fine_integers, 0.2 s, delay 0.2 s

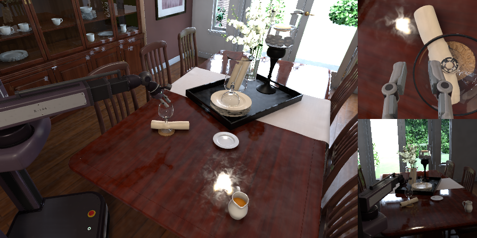R 736 229 177, 58 -1 -82, -40 -88 -27, 25. Camera 609 -816 819, 15 80 -58, 98 -18 1
73645,22889,17688,-27752,7175,-8888,2456

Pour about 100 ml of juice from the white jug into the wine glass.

73625,22802,18078,-27665,7212,-9426,2900
